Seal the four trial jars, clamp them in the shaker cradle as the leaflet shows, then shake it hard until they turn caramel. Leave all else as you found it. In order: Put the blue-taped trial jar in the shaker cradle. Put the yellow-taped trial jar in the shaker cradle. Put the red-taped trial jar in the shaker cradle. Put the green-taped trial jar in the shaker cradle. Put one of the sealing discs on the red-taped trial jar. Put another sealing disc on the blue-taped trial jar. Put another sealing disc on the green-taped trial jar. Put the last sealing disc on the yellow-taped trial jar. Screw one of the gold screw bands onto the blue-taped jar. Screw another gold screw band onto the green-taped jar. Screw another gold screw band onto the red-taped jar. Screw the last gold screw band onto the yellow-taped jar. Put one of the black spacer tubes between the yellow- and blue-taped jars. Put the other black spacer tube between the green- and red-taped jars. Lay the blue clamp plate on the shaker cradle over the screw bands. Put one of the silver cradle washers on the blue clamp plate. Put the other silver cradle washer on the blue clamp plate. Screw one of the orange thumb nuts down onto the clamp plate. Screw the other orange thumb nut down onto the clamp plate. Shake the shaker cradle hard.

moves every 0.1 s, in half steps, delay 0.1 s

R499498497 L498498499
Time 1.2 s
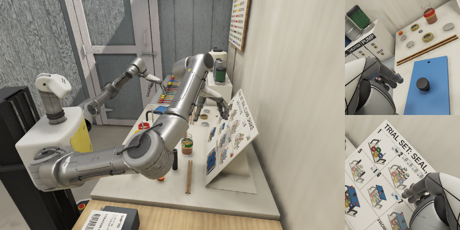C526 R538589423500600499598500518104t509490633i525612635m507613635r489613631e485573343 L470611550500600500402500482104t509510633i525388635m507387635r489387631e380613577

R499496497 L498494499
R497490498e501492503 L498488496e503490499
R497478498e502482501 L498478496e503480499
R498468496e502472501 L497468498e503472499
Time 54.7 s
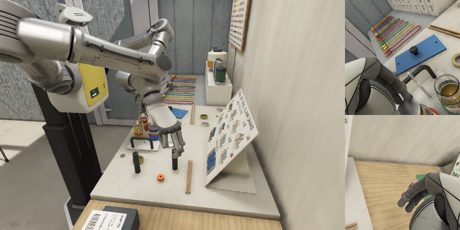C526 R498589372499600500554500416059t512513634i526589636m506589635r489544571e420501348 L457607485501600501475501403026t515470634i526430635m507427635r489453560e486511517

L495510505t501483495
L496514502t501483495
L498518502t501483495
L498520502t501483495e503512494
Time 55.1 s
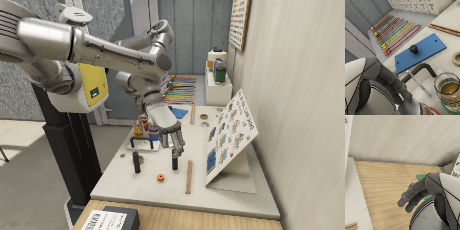C526 R498589372499600500554500416059t512513634i526589636m506589635r489544571e420501348 L456610486501600501475501403026t515470634i526430635m507427635r489453560e486513516

L498516502t501483495e501508494
Lt501483495
Lt501483495
Lt501483495
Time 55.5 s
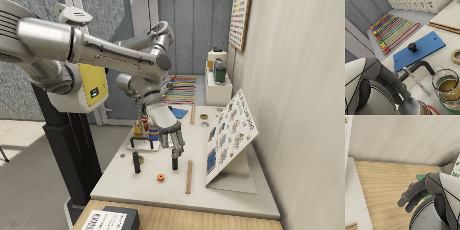C526 R498589372499600500554500416059t512513634i526589636m506589635r489544571e420501348 L456612486501600501475501403026t515470634i526430635m507427635r489453560e486514515

Rt500501500 Lt501483495
R498496502t501504501i500496500m500496500 Lt501486496i499505498m500506497r500501501
R498494502t501505501i500495500m500495500 L498502502t500497499i500497500m500499499r500502505
Rt501505500i500495500m500495500 Lt499507500i500490500m500492500r500500507
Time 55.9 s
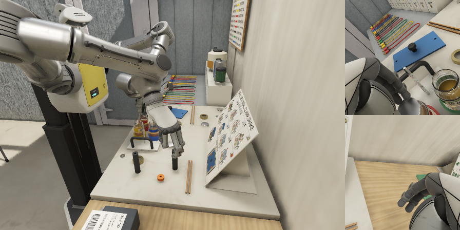C526 R498589372499600500554500416058t513514634i526588636m506588635r489544571e420501348 L456612486501600501475501403026t515470634i526430635m507427635r489453561e486514515

R498498502i500499500m500499500 Lt498511500i500488500m500491500r500502509
Rt501509499i499496499m500496499r500500498 L500484504t498513500i500488500m500491500
Rt499500500i500499500m500499500r500499500 L505458505t498511500i500495500m500496500r500502504
Rt500505499i500496499m500496499r500500499 L524440515t499505500m500499500
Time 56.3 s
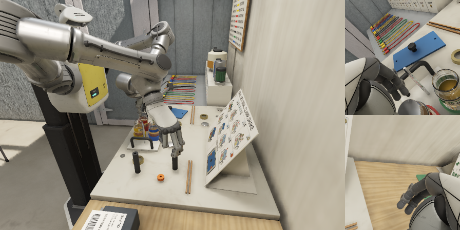C526 R498589372499600500554500416047t514520634i526583635m506583635r489544571e420501348 L456611486501600500475501403044t514479634i526418635m507418635r489456570e486514516

Rt499496500i500501500m501501500r500500501 L550438530t500500501
R496504519 L576456545t500498500
R497514543 L591480553
R498526567 L600500554i500501500e506498582
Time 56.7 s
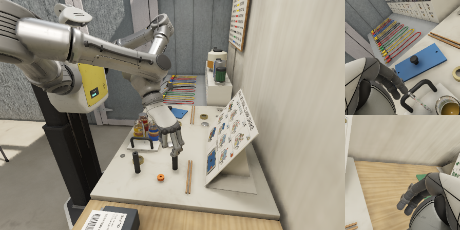C526 R498589373499600500554500416045t514520634i525582635m507582635r489543571e420501349 L466600491500600500475500403050t513483634i526417635m507417635r489457571e486505530

R497534585 L603508552t500499500e505506572
R494538596 L601516552e504510564
R492540600 L597522552
R492540600 L595524553
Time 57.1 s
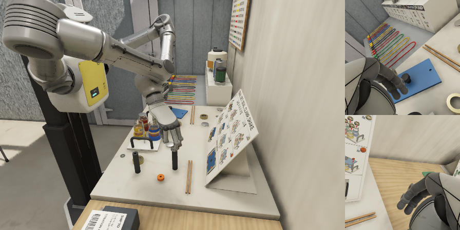C526 R498596389499600500554500416047t513519634i525583635m507582635r489543571e433500356 L487601501500600500475500403048t513481634i526418635m507417635r489457571e487506546

R494542599e586514572 L593526553
R494544599e584518578 L593528551500506498500
R494542599e581524581 L593530551500514498500
R492544600 L595532551500520496500
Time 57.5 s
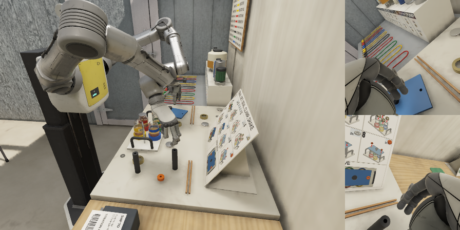C526 R497606409499600500554500416047t513519634i525583635m507582635r489543571e451502371 L507607512499600500474500403048t513481634i526418635m507417635r489457571e487510556

R492546598 L593534551500522496500
R494550596 L595536551500522498500
R495554589 L595534549500522498500
R494562581 L595534549500522496500
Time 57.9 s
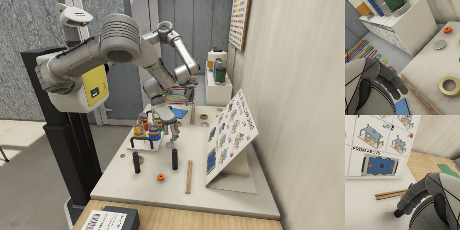C526 R496616430499600499554500416047t513519634i525583635m507582635r489543571e466510389 L527614522499600500460500408048t513481634i526418635m507417635r489457571e488515564

R491568576 L595534547500522496500e507536511
R491566558 L595532547500520496500e507536507
R494558535 L594530545500522496500
R496540515 L593532547500522496500
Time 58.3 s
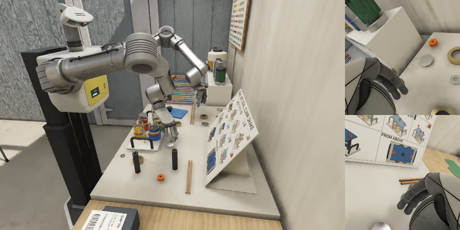C526 R495629446499600499554500416047t513519634i525583635m507582635r489543571e476522405 L547621533499600500447500415048t513481634i526418635m507417635r489457571e489522567

R498516502502500498500 L593532547500522496500
R498502498 L593532549500522498500
L595534549500522498500
L582532542500518496500
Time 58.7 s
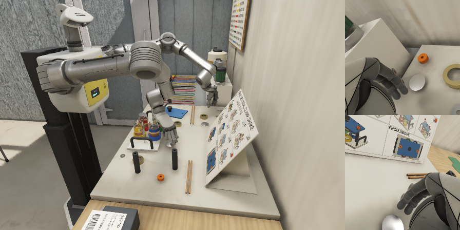C526 R495635448500600500554500416047t513519634i525583635m507582635r489543571e477527407 L567628543499600500435500424047t513481634i526418635m507417635r489457571e490532569

L565526532499514494500
L538514517499510494500
L515504506
hold
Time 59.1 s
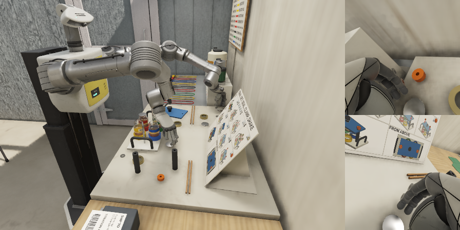C526 R495635448500600500554500416047t513519634i525583635m507582635r489543571e477527407 L581634551499600500428499431047t513481634i526418635m507417635r489457571e492542567

hold
hold
L498498496500500500500
hold
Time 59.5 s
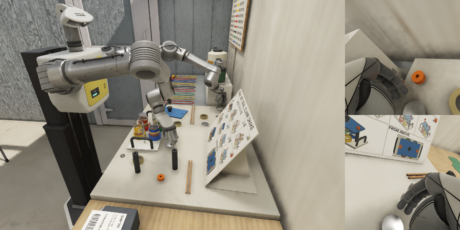C526 R495635448500600500554500416047t513519634i525583635m507582635r489543571e477527407 L582634551501600500427501432047t513481634i526418635m507417635r489457571e492543567

R498500496
hold
hold
R498500498
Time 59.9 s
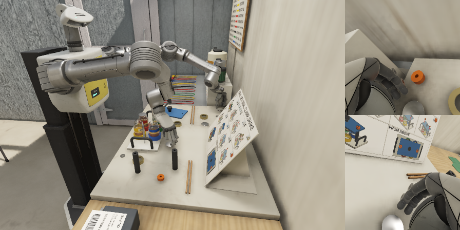C526 R495635448500600500554500416047t513519634i525583635m507582635r489543571e477527407 L582634551501600500427500432047t513481634i526418635m507417635r489457571e492543567

R496508499t501504500i500497500m500497500
R494516501i500496500m500496500e505512509
R494516501t500501500i501500500m499500500
R496508500t501511498i500496499m499496499r500500499
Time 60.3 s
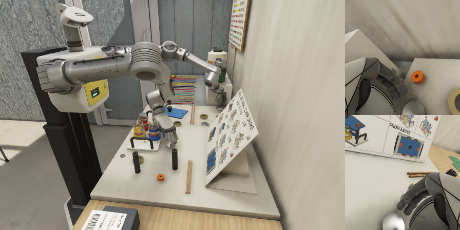C526 R494636447500600500554500416044t514520634i525581635m507581635r489543571e477528408 L582634551501600500427500432047t513481634i526418635m507417635r489457571e492543567

R498504500t500500501i500499500m500499500r500500501
Rt500504500i500498500m500498500r500500499
Rt501513497i499493499m500493498r500500498
Rt500499500i500501501m500501501r500501500
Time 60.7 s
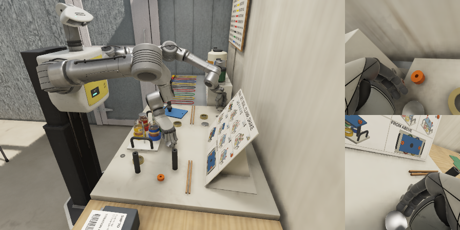C526 R494638448500600500554500416037t514525634i526578635m507578635r489543571e478529409 L582634551501600500427500432047t513481634i526418635m507417635r489457571e492543567

Rt500497501i500501501m500501501r500500501
Ri501500501
R498500498i500495500
Ri500494500
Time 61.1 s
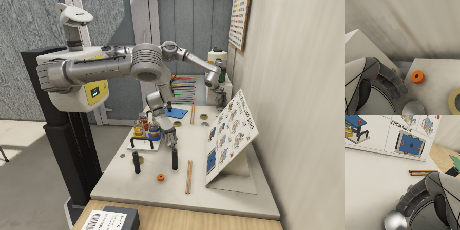C526 R494638448500600500554500416035t515526634i525578636m507578635r489544571e478529409 L582634551501600500427500432047t513481634i526418635m507417635r489457571e492543567

Rt500501500i500499500
Rt501509498i500497499m500497499r500500499
Rt501511498i499496499m500496499r500500497
R498498498t501508498
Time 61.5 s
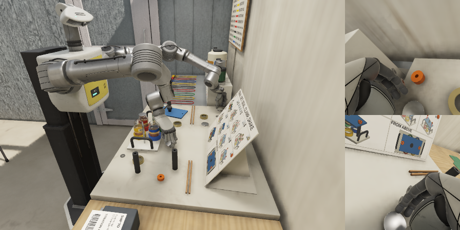C526 R494638448500600500554500416033t515526634i526574636m507577635r489543571e478529409 L582634551501600500427500432047t513481634i526418635m507417635r489457571e492543567

Rt500506499m500498500r500500497
R500496498t500506499i500497499m500498500r500500497
R500492498t500507499i500496499r500500497
R498486498t500508498m500497499r500501497
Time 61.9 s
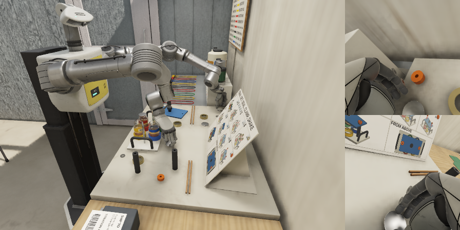C526 R494638448500600500554500416026t515531633i525572635m507574635r489544567e478529409 L582634551501600500427500432047t513481634i526418635m507417635r489457571e492543567

R496478499t500509498i499494499m500498499
R496458499t500509497i499494498m500498499r500501498
R496438500t500510497i499493498m500498499r500501498
R492416503t500511497i499492498r500501498
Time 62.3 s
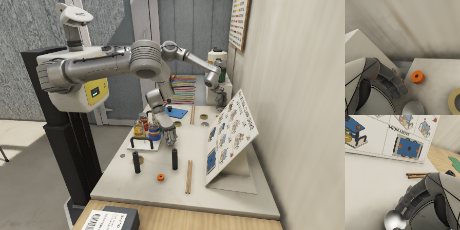C526 R494633448500600500554500416023t516533633i526574636m507571634r489545564e477525407 L582634551501600500427500432047t513481634i526418635m507417635r489457571e492543567

R487402506t500512497i499491498m500498500r500501498
R472402516500496500500t500511497r500501498
R453414528500492502500t500511497m500499500
R433448541500490502500t500511496e490460532
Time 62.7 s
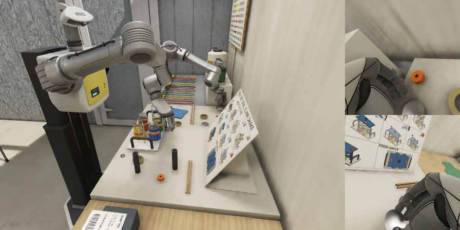C526 R491614450500600500555500417021t516535633i526575636m507569633r489546562e472511405 L582634551500600500427500432047t513481634i526418635m507417635r489457571e492543567

R424478550500490500500t500511496
R431496547500490500500t500511497
R448502535498492502500t500510497
R470502516t500510497
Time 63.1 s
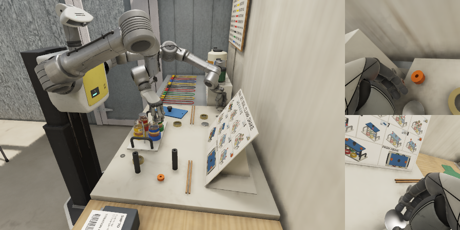C526 R477607459501600500561500421021t516535633i526575636m507569633r489546561e472505414 L582634551501600500427500432047t513481634i526418635m507417635r489457571e492543567

R486500504t500510497
R496500499t500510497
Rt500510497
Rt500510497
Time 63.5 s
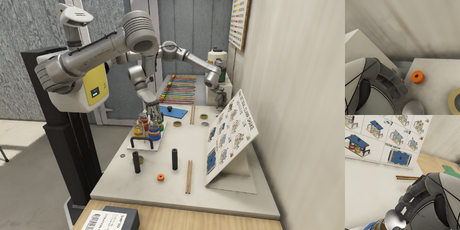C526 R474608461500600500562500422021t516535633i526575636m507569633r489546561e472506417 L582634551501600500427500432047t513481634i526418635m507417635r489457571e492543567

Rt500510497
R496500499t500510497
R494500499t500510497
R492502499t500510497
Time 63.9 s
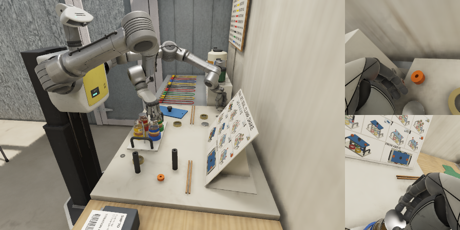C526 R474608461499600500562500422021t516535633i526575636m507569633r489546561e472506417 L582634551501600500427500432047t513481634i526418635m507417635r489457571e492543567

R492504499t500510497
R494508499t500510497
R496512499t500510497
R498516498t500510497
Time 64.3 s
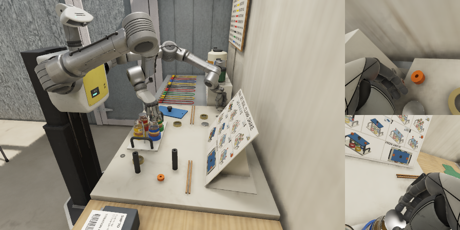C526 R473609461499600500562500422021t516535633i526575636m507569633r489546561e473507418 L582634551501600500427500432047t513481634i526418635m507417635r489457571e492543567

R498518500t500510497
R498516500t500510497
Rt500510497
Rt500511497
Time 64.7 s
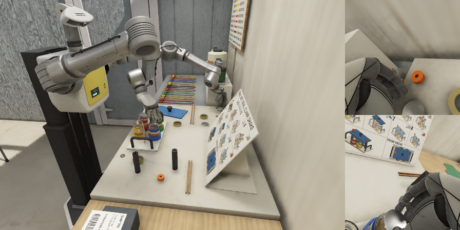C526 R473613462499600500562500422021t516535633i526575636m507569633r489546561e474510419 L582634551501600500427500432047t513481634i526418635m507417635r489457571e492543567

Rt500511497
Rt500511497
Rt500511497 L498500498t500497500i500503500m500503500
Rt500511497 L496504497t501496500i500504500m500505500
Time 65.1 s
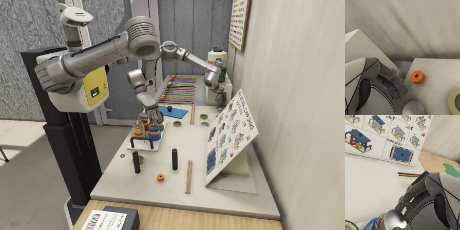C526 R473613462500600499562500422021t516534633i526575636m507569633r489546561e474510420 L582634551501600500427500432047t513481634i526418635m507417635r489457571e492543567

Rt500511497 L493510493i500501500m500501500
Rt500511496 L493514491t501484497i499507499m500507498r500500498
Rt500511496 L495514493t500499500i500501500m500501500r500499500
Rt500511496 L498510496t500491498i500505499m500506499r500500499
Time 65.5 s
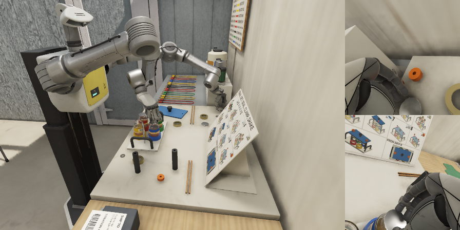C526 R473613462500600499562500422021t516534633i526575636m507569633r489546561e474510420 L581636550500600500427500432038t514475634i525421635m507421635r489457571e492544566

Rt500511497 Lt499507501i501498501m500498501r500500501
Rt500511497 Lt499506501
Rt500511497 L498502498t499507501m500496502
R498502498t500511497 Li500499500
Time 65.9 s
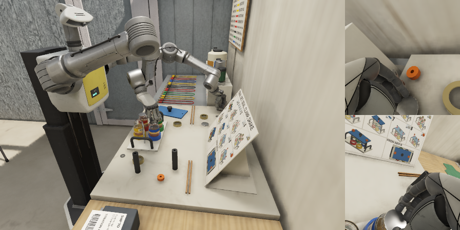C526 R473613462500600499562500422021t516534633i526575636m507569633r489546561e474510420 L581637549501600500427501432035t515474633i526423635m506424634r489456571e492545566

Rt500511497
Rt500511497 Lm500501500
Rt500511497 L496496499
Rt500511496 L494494497
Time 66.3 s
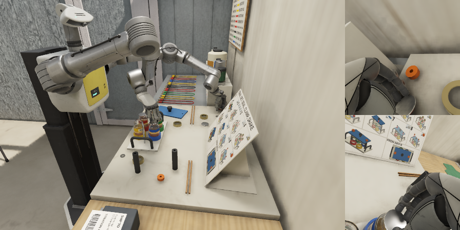C526 R473613462500600499562500422021t516534633i526575636m507569633r489546561e474510420 L581638549501600500427500432040t514477634i526422635m507421636r489456571e492545565

Rt500511496
Rt500511496
Rt500511497
Rt500511497
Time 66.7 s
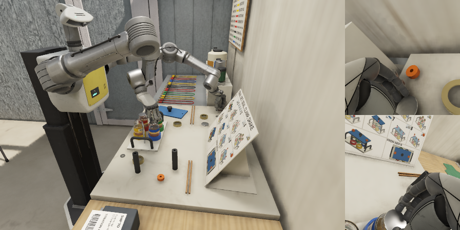C526 R473613462500600499562500422021t516534633i526575636m507569633r489546561e474510420 L581638549501600500427500432039t514477634i526422635m506422636r489456571e492545566

Rt500511497r500500499 Li500501500m500502499
Rt499505498i499495499m500504501r500500501 L498498498t501496500i500504500m500505499
R496500499t497489501i499507500m500515502r500499505 L498500498t501493500i500505500m500505500
Rt496477501i500517500m500522502r500497508 Lt501496500i500505500m500504500
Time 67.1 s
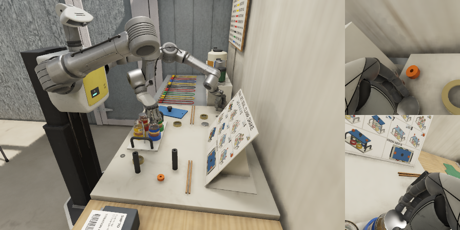C526 R473613462500600499562500422022t516534633i526575636m507569633r489546560e474510420 L581638549501600500427500432037t514476634i526423635m506424635r489456571e492545566

R498498498t496474501i500520500m500520501r500499506 Lt500499500i500501500m501500500
R497482492502506500500i500517499m500515501r500499506 Lt500495499i499502499m500502499r500500498
R494460485502516500500t499493499i500506499m500507500 Lt500495499r500500497
R488454467500542500500t500498500i499500500m500501500 L496498499t500494499i499503499m500504499r500500497
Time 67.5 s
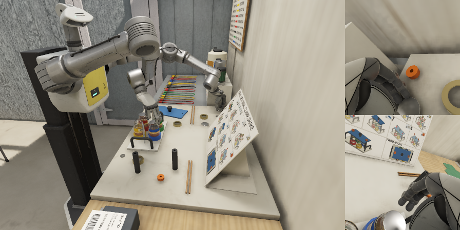C526 R473612461500600500561500421067t512510634i526594635m507593635r489544569e474509419 L581638549501600500427500432031t515474634i526426635m507426635r489456571e492545566

R482462450500570500500i500498500 Lt500495499i500503500r500499497
R480476438500588500500e491502447 L496496499t500496499
R478484434500592500500i500499500e490508439 L496492499t500494499i500503500m500504499r500499498
R477490432500594502500e487514427 L496486499t500493499i500503500m500505499r500500498
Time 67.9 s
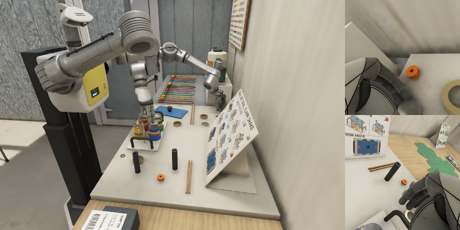C526 R469604452500600501522501402070t512508634i526594635m507594635r489544571e471506410 L581638549501600500427500432026t515470633i525429635m507427635r489456567e492545566

R477494430500594502500 L496480499t500492498i500503499r500500498
R477500430498594502500 L489466493t500491498i500503499m499506498r500499498
R475506431498594502500 L480454488t500490498i499504499r500499498
R477516432500592500500 L458448473500502500500t500489497m499507497r500499498
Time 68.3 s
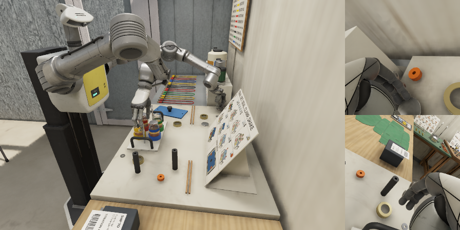C526 R465602439500600501456501410070t512508634i525594635m507594635r489544571e467509393 L580634549501600500427500432025t515469633i526430635m507427635r489455565e492542567

R475526431500592500500e455530401 L432448456t501488497i499505499r500500498
R475546433500592500500e454540407 L414454444500502502500t501487496m500508497r500500498
R478566436500588502500e452550409 L408460439500502502500t501486496i499506498r500499498
R481588448500570502500 L406468439500504502500t501486496
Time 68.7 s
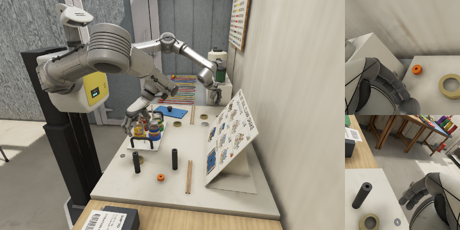C526 R460608425501600500410501457070t512508634i525593635m507594635r489544571e459515373 L568624541502600500426501433024t515469634i525430635m506428635r489454562e489529571

R485600462500548500500 L406474441t501486496e493456489
R491590479500526498500 L406476441500502504500t501486496
R495568493502512498500 L403476438500502504500t501486496r500500499
R498538500 L399476436t501486496
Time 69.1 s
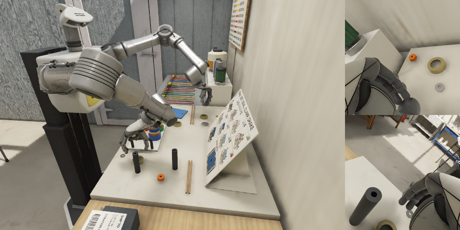C526 R458628417500600500400500494070t512508634i525593635m507594635r489544571e454528362 L549618529502600500424501434024t515469634i525430635m506428635r489453561e487518570

L399476436500502502500t501486496
L399476436500504502500t501486496
L401478438t501486496
R498498500 L404480440500502504500t501486496
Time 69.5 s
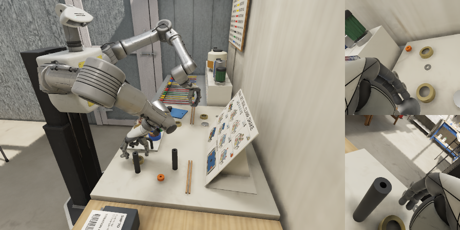C526 R458633416500600500400500496070t512508634i525593635m507594635r489544571e455531362 L532614517502600500423501436024t515469634i525430635m506428635r489453560e486511565

L404482440500502504500t501486496
L402480440500504502500t501486496e502480439
L400480440t501486496
L399480438500502502500t501486496
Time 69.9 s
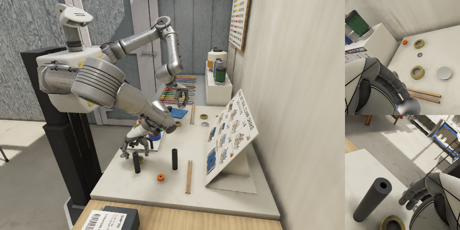C526 R458633416501600500400501495070t512508634i525593635m507594635r489544571e455531362 L510609503501600500422501438024t515469634i525430635m506428635r489453560e486507555

L399484438500502502500t501486496
L401490438500504502500t501486496
L404494440t501486496
L417502450t501486496
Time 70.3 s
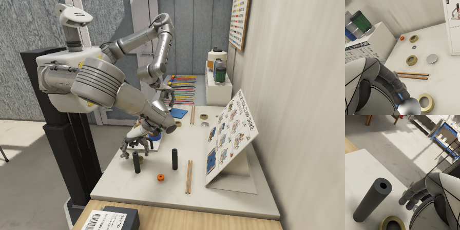C526 R457633416501600501400501495070t512508634i525593635m507594635r489544571e455531362 L492606492502600500421501439024t515469634i525430635m506428635r489453560e486504539

L435512464498502502500t501486496
L461512481t501486496
Lt501486496e498502484
Lt501486496
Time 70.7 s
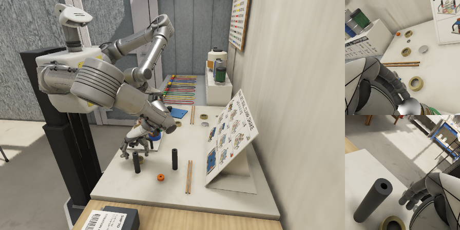C526 R457633416501600501400501495070t512508634i525593635m507594635r489544571e455531362 L477607482501600500420501440024t515469634i525430635m506428635r489453560e486507526

Lt501486496
Lt501486496
Lt501486496
R498498502 L498500502t501486496
